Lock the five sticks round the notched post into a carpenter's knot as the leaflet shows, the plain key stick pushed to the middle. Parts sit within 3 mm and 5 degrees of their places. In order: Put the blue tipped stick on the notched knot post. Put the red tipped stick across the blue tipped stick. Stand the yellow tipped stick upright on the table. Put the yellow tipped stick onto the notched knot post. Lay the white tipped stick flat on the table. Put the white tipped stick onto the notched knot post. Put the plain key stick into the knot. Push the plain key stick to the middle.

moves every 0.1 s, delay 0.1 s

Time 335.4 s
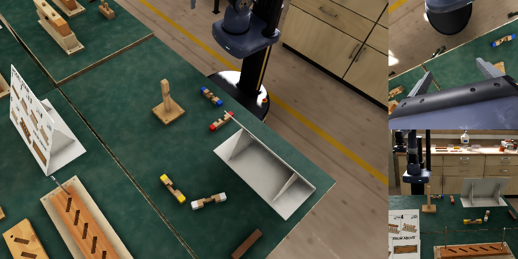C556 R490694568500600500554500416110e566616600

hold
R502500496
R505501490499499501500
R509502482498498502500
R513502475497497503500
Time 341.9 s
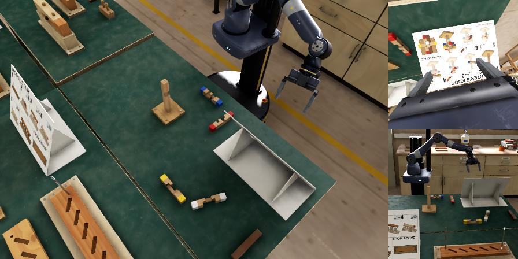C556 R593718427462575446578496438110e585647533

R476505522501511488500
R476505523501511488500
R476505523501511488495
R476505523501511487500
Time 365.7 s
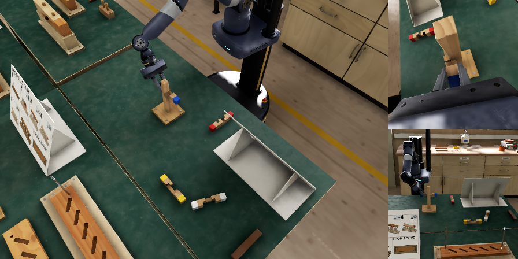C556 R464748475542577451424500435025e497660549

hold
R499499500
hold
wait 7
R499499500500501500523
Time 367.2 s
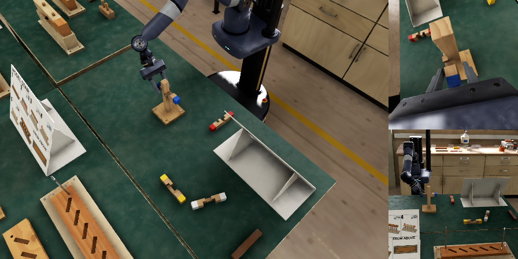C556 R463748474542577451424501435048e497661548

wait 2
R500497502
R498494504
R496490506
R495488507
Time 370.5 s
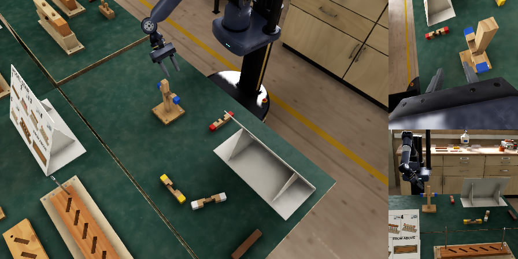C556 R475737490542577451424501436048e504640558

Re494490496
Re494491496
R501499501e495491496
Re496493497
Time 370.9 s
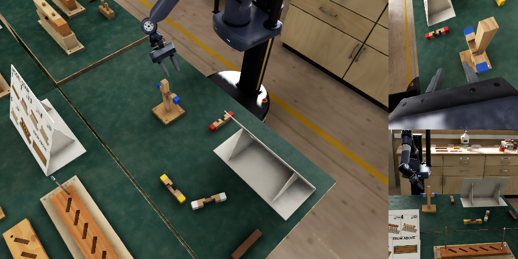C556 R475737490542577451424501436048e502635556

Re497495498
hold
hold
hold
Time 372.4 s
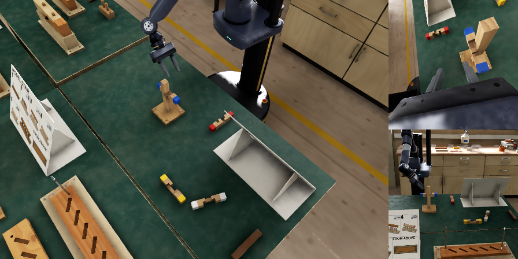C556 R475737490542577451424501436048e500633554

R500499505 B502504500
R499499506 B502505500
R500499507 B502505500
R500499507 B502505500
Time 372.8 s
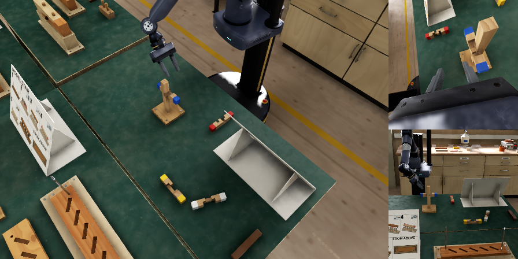C556 R475736490542577451424501436048e500633553

R499499507 B502506500
R499499507 B502507500
R499499508 B503507500
R499499509 B503507500
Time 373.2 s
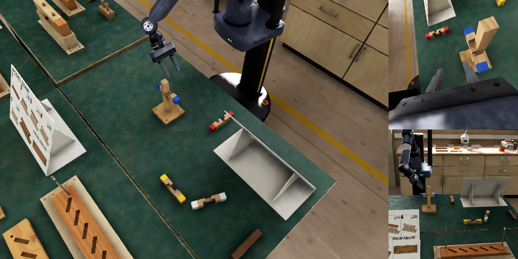C556 R475737490542577451424501436048e501632552

R498499509 B503507500
R499499510 B503508500
R499499510 B503509500
R499500510 B504509500
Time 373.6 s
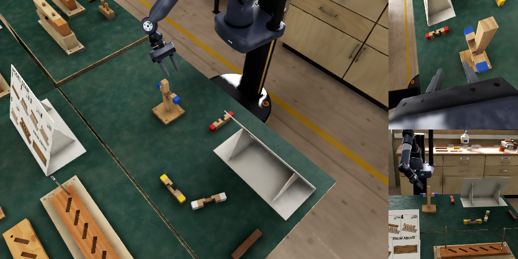C556 R475736491542577451424501436048e501631551

R499500511 B504509500
R498500512 B504510500
R499499512 B504510500
R499499511 B504510500
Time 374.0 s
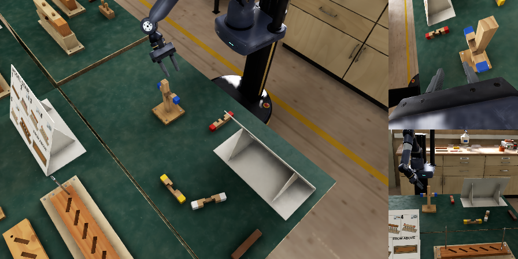C556 R474737491542577451423501436048e501630549

R498499512 B504511500
R498499513 B504512500
R498499513 B505512500
R498499513 B505512500
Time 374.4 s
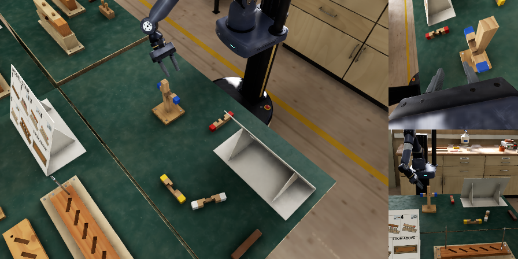C556 R475737491542577451424501436048e501630546

R497499514 B505512500
R498499514 B505512500
R498500514 B505513500
R498500515 B505513500
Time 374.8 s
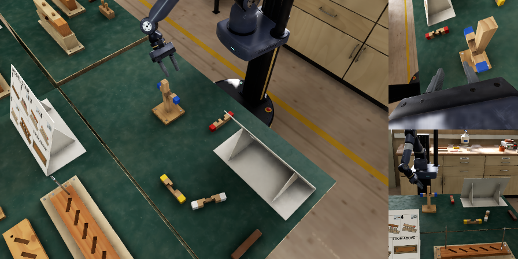C556 R474736491542577451423500436048e501629544

R498499515 B505513500
R498499516 B506514500
R498499515 B506514500
R497500515 B506514500
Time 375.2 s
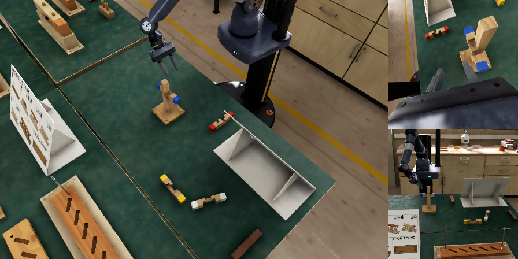C556 R474736491542577451423501436048e502628541

R497500517 B505515500
R498499517 B505515500
R499499516 B506515500
R497499517 B506515500
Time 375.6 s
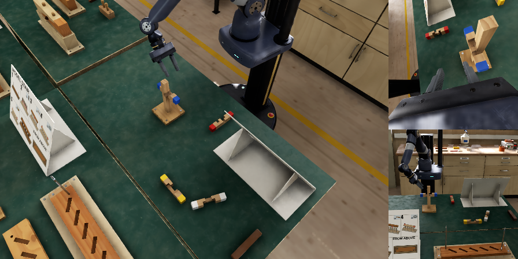C556 R475736491542577451423501436048e502628538

R496499516 B506515500
R498499517 B506516500
R498500517 B506516500
R497500517 B507516500
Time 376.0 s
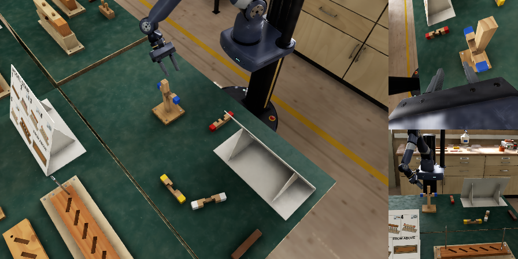C556 R474736491542577451423500436048e503627535

R497499518 B507516500
R497499518 B506516500
R498500518 B506516500
R498500518 B507516500
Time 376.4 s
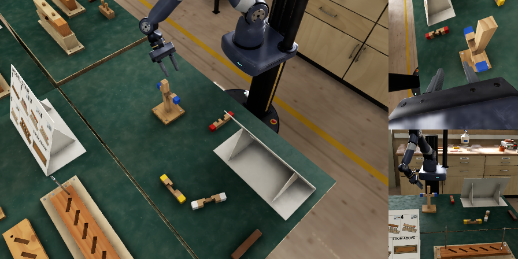C556 R474736491542577451423500436048e503627531

R497500517 B507516500
R497499517 B506516500
R497499518 B506517500
R497499519 B507517500
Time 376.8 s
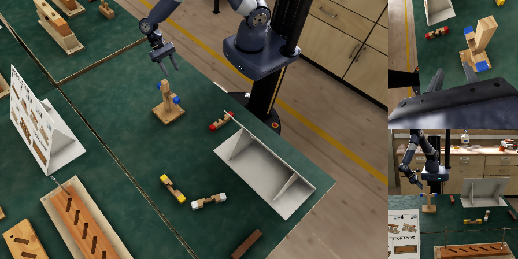C556 R474736491542577451423501436048e504627528

R497500518 B507517500
R497500517 B506516500
R498499517 B506516500
R497499518 B507516500
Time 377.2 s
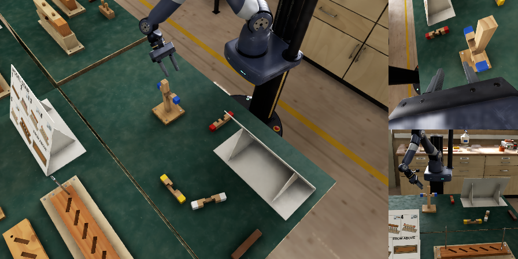C556 R474737491542577451423501436048e505627525

R497500518 B507517500
R497500517 B506517500
R498499518 B506517500
R498499518 B507516500
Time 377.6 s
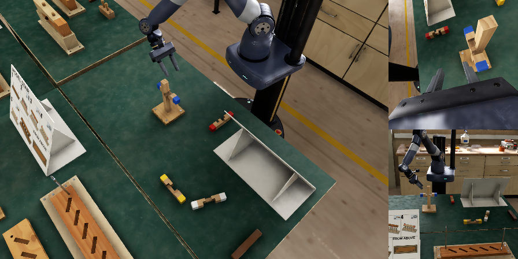C556 R474736491542577451423500436048e505628521

R497500517 B507516500
R497500517 B506516500
R498500517 B506516500
R498499517 B506516500
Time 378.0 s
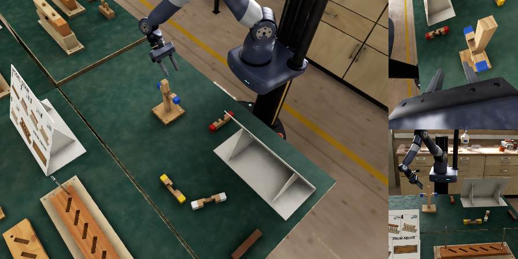C556 R474736491542577451424501436048e506629518

R497500517 B506516500
R497500517 B506515500
R497499516 B506515500
R497499516 B506515500
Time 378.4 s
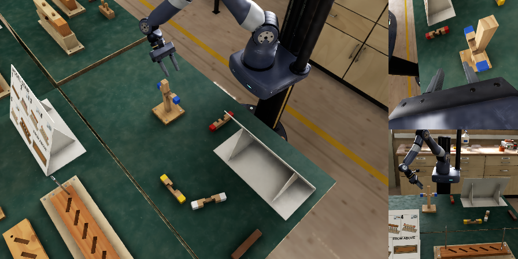C556 R474737491542577451424501436048e507630515

R498500516 B506515500
R498500516 B506515500
R498499515 B506514500
R498499515 B506514500
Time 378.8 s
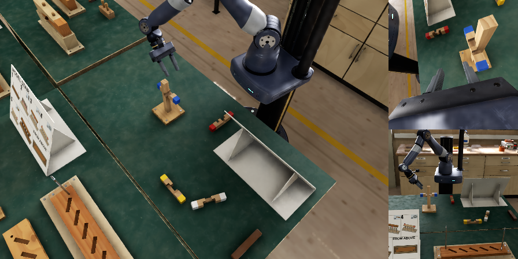C556 R474736491542577451424500436048e508631511

R498500515 B506514500
R498500514 B505514500
R498500514 B505514500
R498499514 B505513500
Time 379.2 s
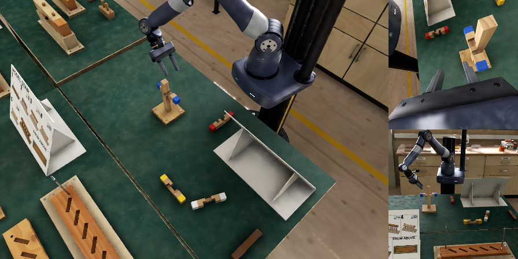C556 R474737491542577451423501436048e509632508

R498499514 B505513500
R498500514 B505512501
R499500512 B505512500
R498500513 B505512500
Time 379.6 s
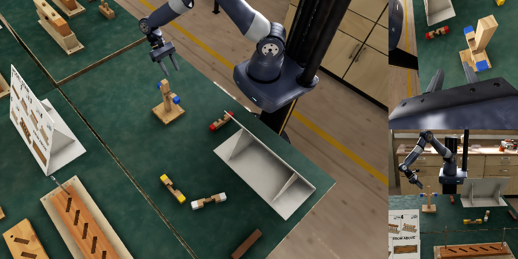C556 R474736491542577451424500436048e509633506

R498499513 B505512500
R498499511 B504511500
R498499511 B504511500
R499500511 B504511500
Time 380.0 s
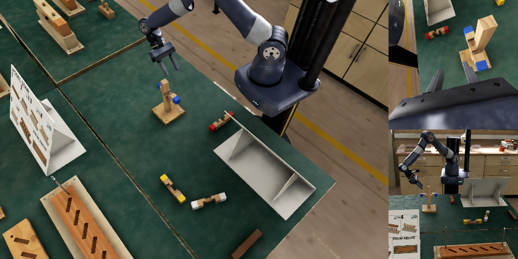C556 R474736491542577451424500436048e510635503

R499500510 B504510500
R499500510 B504510500
R499499510 B504509500
R499499510 B504509500
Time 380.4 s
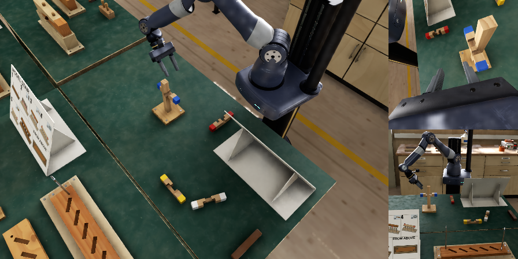C556 R474737491542577451424501435048e511636501

R499499509 B503508500
R499500508 B503508500
R499500508 B503508500
R499500508 B503508500
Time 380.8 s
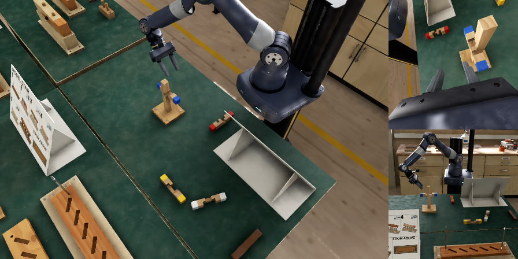C556 R474736491542577451424500436048e511637499

R500499507 B503507500
R500499506 B503506500
R499500506 B502505500
R499500506 B502505500
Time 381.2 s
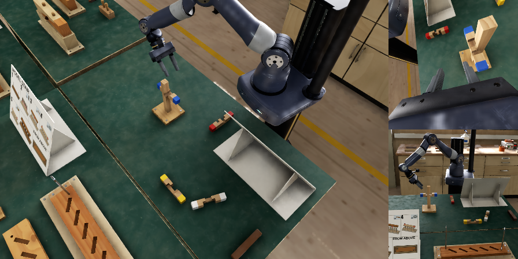C556 R474736491542577451424501436048e511638497

R500499505 B502505500
R500499504 B502505500
R500499504 B501504500
R500499504 B501504500
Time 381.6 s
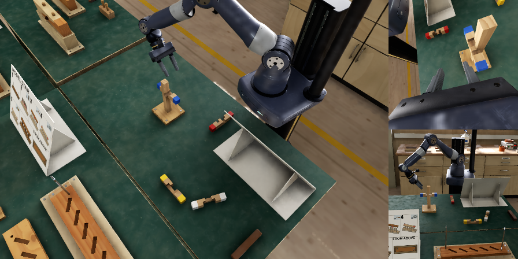C556 R474736491542577451424501435048e512639496

R501500503 B501503500
R500500502 B501503500
R500500502
B501502500
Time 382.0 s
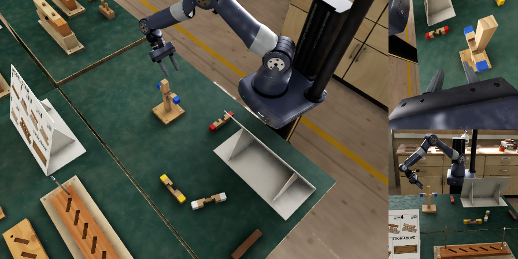C556 R474736491542577451424501436048e512640496

R501499501
hold
R500499501
hold
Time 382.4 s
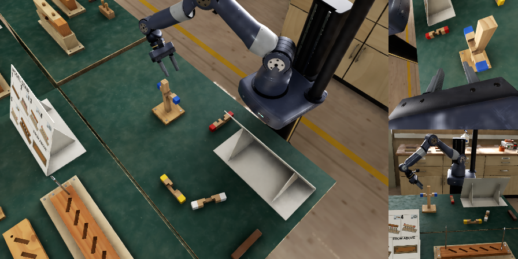C556 R474736491542577451424501436048e512640495

R501500500
hold
hold
R506499499500499500500
R513499498500498500500
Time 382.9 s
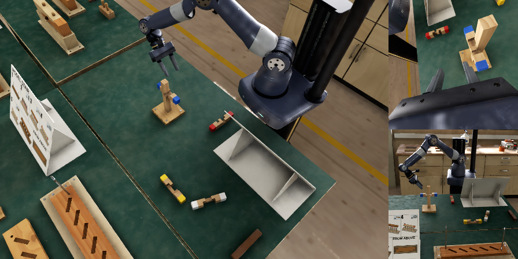C556 R474737491542577451424501435048e512640495

R521498497500497501500
R527497497500496501500
R532497496500495501500
R536497495500494500500
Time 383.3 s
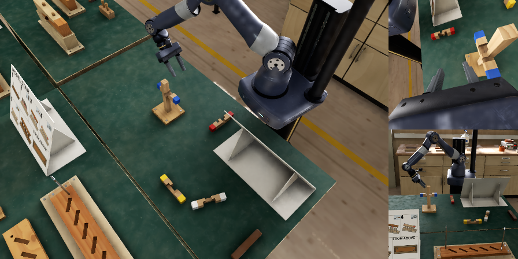C556 R484736490543577453427500432048e516635494

R536497494500494500500
R534497493500493501500
R530499492500491501500
R526501491501489501500
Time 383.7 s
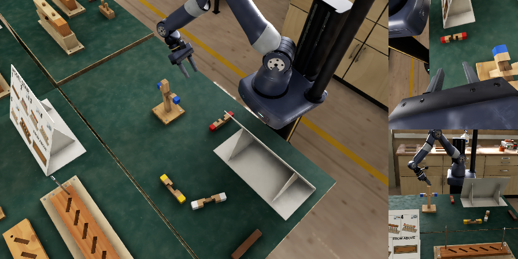C556 R499735487547578458434499425048e522627492

R520503489501487501500
R515504487500485502500
R512505486500485502500
R512506486500484502500
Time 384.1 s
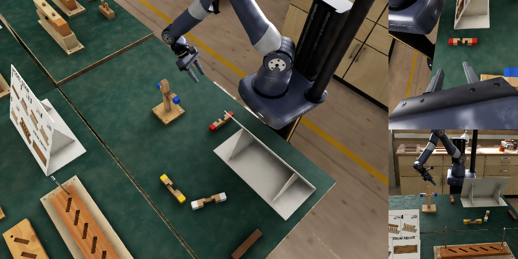C556 R507737482553579469451498413048e524623486

R512506486500484502500
R511506485500484502500
R511506486500484502500
R511505486500484502500
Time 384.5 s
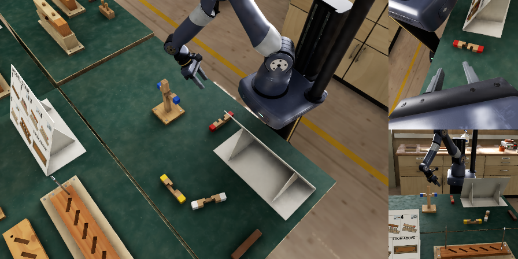C556 R511740476556581482474497404048e524622479

R511505486500484502500
R511506486500484502500
R511506486500484502500
R510506486500484502500
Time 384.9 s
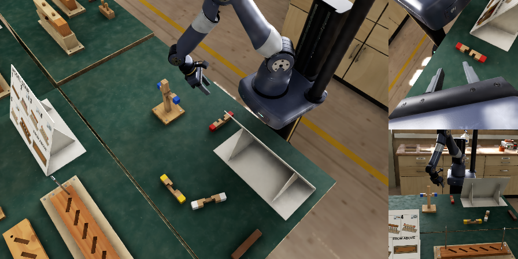C556 R516742470557582496498497400048e524620471

R509508486500484502500
R509511484500484502500
R508515482500484502500
R507518480500484502500
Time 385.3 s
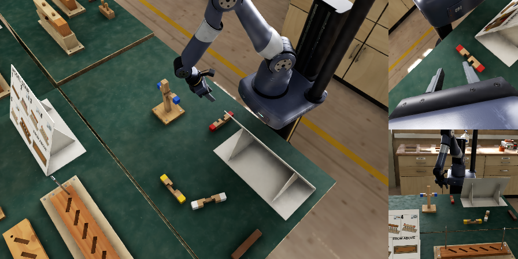C556 R520747463554584510523497403048e524620462

R506522478500485502500
R505524477500485502500
R504525477500485502500
R504525477500485502500
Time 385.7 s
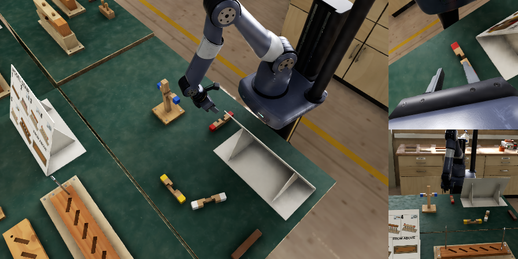C556 R522757453547585523545499411048e521626450

R504523480499487502500
R503520483499488502500
R502515487500491502500
R501510490500494501500
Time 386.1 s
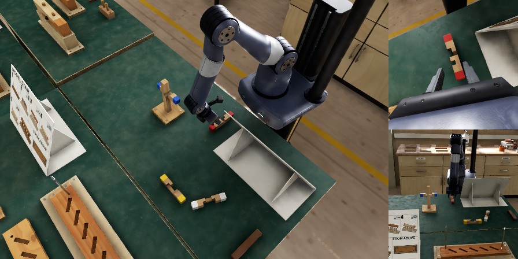C556 R523766445540586531562500421048e518633437

R500505495
hold
hold
R501501501500500500497
R501504502
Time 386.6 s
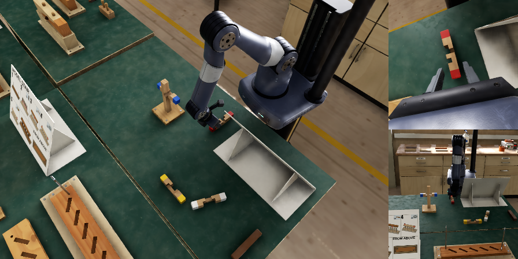C556 R523768442538586533565500424048e518635433

R501507502
R502509502
R502511502
R502512503499500501496
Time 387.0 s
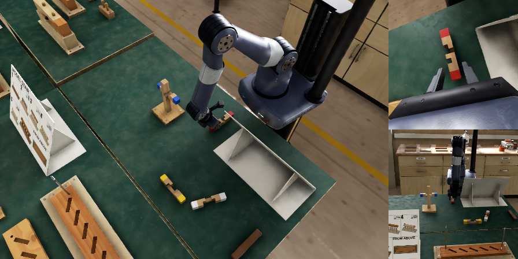C556 R524771443538586533565500424045e517638432

R502511503
R502510502
R502508502
R501505501
